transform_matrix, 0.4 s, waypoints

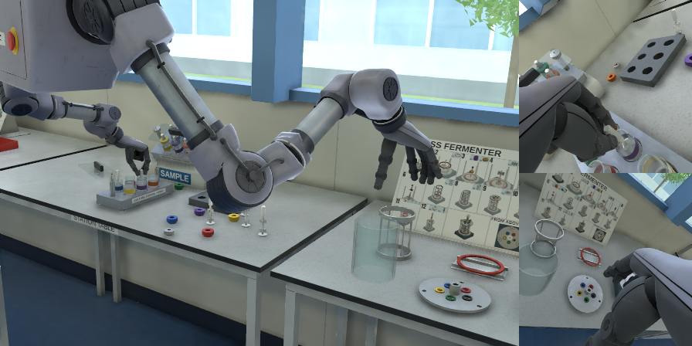R 551 -419 1104, 0 0 -100, 100 -9 0, 96, tips 15 -12 123, 26 105 124, 5 106 125, -16 106 122, -40 102 103. L 449 571 904, 14 -5 -99, -98 13 -14, 2, tips 15 -36 124, 21 -58 126, 5 -48 123, -12 -43 56, -28 -40 51. Base. Camera -370 -1117 1425, 60 76 -27, 79 -61 3
right matrix: 0.088 0.996 -0.001 0.551 0.996 -0.088 0.002 -0.419 0.002 -0.002 -1.000 1.104; gripper: 0.096; thumb: 0.015 -0.012 0.123; index: 0.026 0.105 0.124; middle: 0.005 0.106 0.125; ring: -0.016 0.106 0.122; little: -0.040 0.102 0.103
left matrix: -0.131 -0.982 0.139 0.449 -0.991 0.126 -0.048 0.571 0.030 -0.144 -0.989 0.904; gripper: 0.002; thumb: 0.015 -0.036 0.124; index: 0.021 -0.058 0.126; middle: 0.005 -0.048 0.123; ring: -0.012 -0.043 0.056; little: -0.028 -0.040 0.051
base: 0.000 0.000 0.000

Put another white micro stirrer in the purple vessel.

right matrix: 0.088 0.996 -0.001 0.551 0.996 -0.088 0.001 -0.419 0.001 -0.002 -1.000 1.104
left matrix: -0.131 -0.982 0.138 0.449 -0.991 0.126 -0.048 0.571 0.029 -0.143 -0.989 0.903; gripper: 0.009; thumb: 0.015 -0.032 0.124; index: 0.021 -0.062 0.126; middle: 0.005 -0.053 0.124; ring: -0.012 -0.042 0.056
